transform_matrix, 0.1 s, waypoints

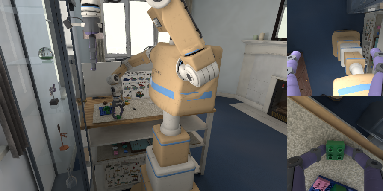R 290 -377 27, 0 0 -100, 85 53 0, 26, tips 0 -22 146, 0 21 146. L 397 182 545, 4 0 -100, 0 -100 0, 126, tips 0 75 146, 0 -74 147. Base. Camera 368 793 641, -22 -91 -35, -97 24 -1
right matrix: -0.528 0.849 0.000 0.290 0.849 0.528 -0.001 -0.377 -0.001 -0.001 -1.000 0.027; gripper: 0.026; thumb: 0.000 -0.022 0.146; index: 0.000 0.021 0.146
left matrix: 0.999 0.000 0.043 0.397 0.000 -1.000 0.001 0.182 0.043 -0.001 -0.999 0.545; gripper: 0.126; thumb: 0.000 0.075 0.146; index: 0.000 -0.074 0.147
base: 0.000 0.000 0.000

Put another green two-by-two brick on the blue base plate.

right matrix: -0.521 0.854 0.001 0.290 0.854 0.521 -0.002 -0.382 -0.003 0.000 -1.000 0.039; gripper: 0.011; thumb: 0.000 -0.011 0.142; index: 0.000 0.006 0.141
left matrix: 0.999 0.000 0.044 0.397 0.000 -1.000 0.000 0.182 0.044 0.000 -0.999 0.545
